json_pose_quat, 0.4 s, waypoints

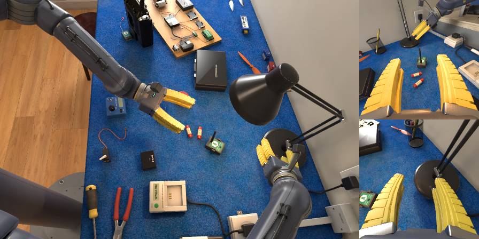R 642 -647 83, 76 27 -59, 22 -96 -16, 70. L 538 -351 145, 25 -92 -29, -97 -26 0, 81. Camera 215 -515 811, 40 24 -89, 58 -81 5
{"right": {"position": [0.642, -0.647, 0.083], "rotation": [0.123, -0.889, -0.065, -0.436], "gripper": 0.070}, "left": {"position": [0.538, -0.351, 0.145], "rotation": [0.362, 0.638, -0.489, 0.472], "gripper": 0.081}}

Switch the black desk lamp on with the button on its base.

{"right": {"position": [0.583, -0.655, 0.134], "rotation": [0.125, -0.889, -0.066, -0.437]}, "left": {"rotation": [0.360, 0.638, -0.491, 0.471], "gripper": 0.080}}
